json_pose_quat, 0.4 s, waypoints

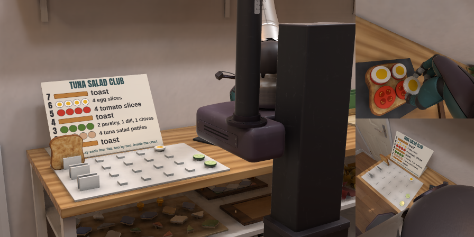R 651 -300 104, 0 0 -100, 93 -36 0, 23, tips 15 20 124, 15 70 125, 6 45 62, -10 43 56, -22 42 51. Base. Camera -831 708 529, 87 -44 -24, -45 -89 -1
{"arm": {"position": [0.651, -0.300, 0.104], "rotation": [0.001, -0.826, -0.564, 0.000], "gripper": 0.023, "thumb": [0.015, 0.020, 0.124], "index": [0.015, 0.070, 0.125], "middle": [0.006, 0.045, 0.062], "ring": [-0.010, 0.043, 0.056], "little": [-0.022, 0.042, 0.051]}, "base": [0.000, 0.000, 0.000]}

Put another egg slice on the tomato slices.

{"arm": {"position": [0.649, -0.302, 0.078], "rotation": [0.002, -0.825, -0.565, 0.002], "gripper": 0.007, "thumb": [0.016, 0.032, 0.122], "index": [0.017, 0.060, 0.123], "middle": [0.006, 0.044, 0.063], "little": [-0.021, 0.042, 0.051]}}
